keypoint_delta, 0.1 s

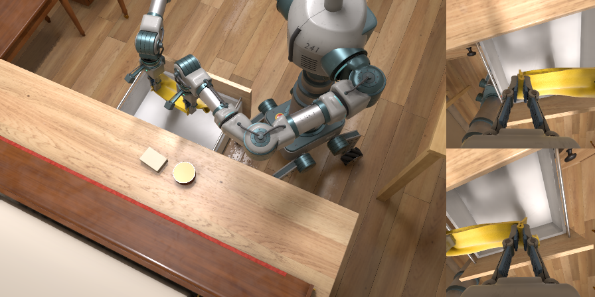R -303 1266 759, -8 99 -10, -73 0 68, 8. L -174 1267 664, -8 99 -10, -74 1 67, 9. Base. Camera 2112, -4 93 37, 100 5 0

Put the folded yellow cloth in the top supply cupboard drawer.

R499551502492500499498500492 L504551504499499493494499500 B500500500
